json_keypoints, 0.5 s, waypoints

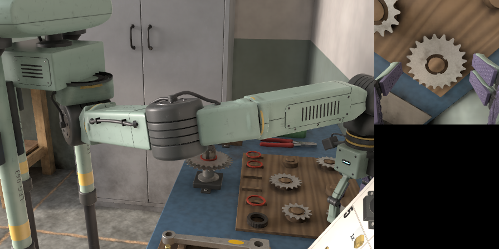R 831 4 31, 0 0 -100, 64 77 0, 99. Base. Camera 733 -738 459, -31 89 -34, 95 32 0
{"arm": {"points": [831.3, 3.4, 151.1, 793.2, -41.8, 31.0, 869.5, 49.3, 31.3]}, "base": [0.0, 0.0, 0.000]}

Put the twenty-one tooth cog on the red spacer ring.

{"arm": {"points": [830.1, 4.8, 143.9, 792.1, -40.4, 23.7, 868.4, 50.8, 24.1]}, "base": [-0.1, -0.1, 0.000]}
